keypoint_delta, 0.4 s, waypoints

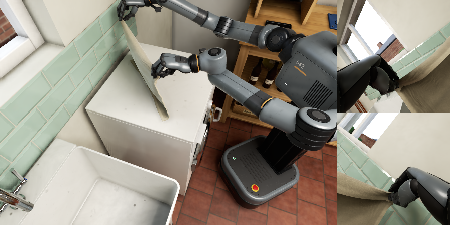R -241 546 1009, -62 77 -14, -76 -63 -16, 0, tips 16 34 123, 24 51 125, 6 50 125, -14 43 56. L -54 544 597, -66 75 1, 75 66 0, 0, tips 16 -34 123, 24 -50 125, 6 -50 124, -14 -42 56. Camera 825, -1 80 60, 100 2 0

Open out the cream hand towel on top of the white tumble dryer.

R497470497496498499496497499t504529487i499482492m500486491r500499501 L496471498496497500497497500t505469487i499517492m500513492r500500500
